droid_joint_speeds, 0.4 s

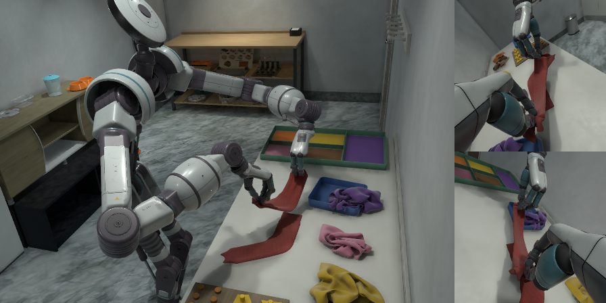R joints 43 60 -44 135 -137 69 -147, 510 -168 163, 0 0 -100, 87 50 0, 0, tips 23 55 150, 29 73 154, 6 67 152. L joints 76 39 -68 97 95 -68 -48, 646 46 163, 0 0 -100, 11 99 0, 0, tips 22 -57 150, 32 -71 155, 6 -66 152. Torso joints 530. Base. Camera 716 -1452 1024, -21 87 -45, 98 20 -7

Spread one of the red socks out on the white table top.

[-0.19, 0.46, 0.16, -0.04, 0.23, -0.41, -0.08, 1.00, 0.000, 0.000, 0.000, 0.000, 0.000, 0.000, 0.000, 0.000, 0.000, 0.08, -0.33, -0.07, -0.16, -0.09, 0.02, 0.11, 1.00, 0.000, 0.000, 0.000, 0.000, 0.000, 0.000, 0.000, 0.000, 0.000, -0.001, 0.000, 0.000, 0.000]
